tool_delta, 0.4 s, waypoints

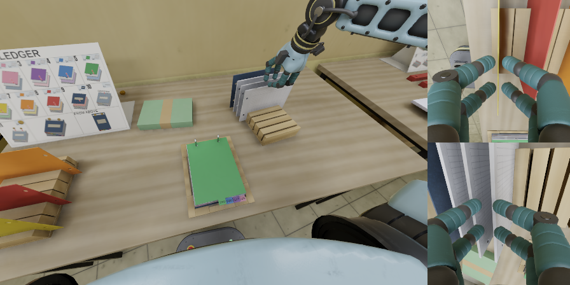R 212 275 461, -11 95 30, 32 32 -89, 12, tips 18 -27 131, 19 1 127, -19 2 127, -19 -27 131. L -502 261 21, 0 100 0, -22 0 98, 7, tips 18 11 131, 19 -12 131, -19 -11 131, -19 11 131. Base. Camera 446, 0 80 59, 100 0 0

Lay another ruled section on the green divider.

R502511529500500500499t500500500m500500500r500500500 L500499506500501500501t500500500i500500500m500500500r500500500 B500500500
